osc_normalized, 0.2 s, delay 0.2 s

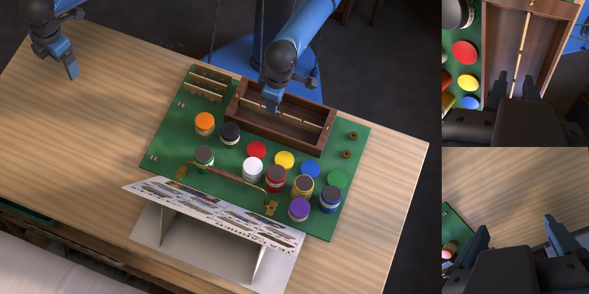R 602 -302 234, 0 0 -100, -20 -98 0, 94. L 374 202 99, 0 1 -100, -100 -10 0, 28. Base. Camera 1191 489 1614, -38 -21 -90, -48 88 0

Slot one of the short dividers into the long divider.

[0.000, 0.000, 0.000, 0.000, 0.000, 0.000, -1.00, 0.043, -0.275, 0.003, 0.000, 0.000, 0.000, 0.39, 0.000, 0.000, 0.000]
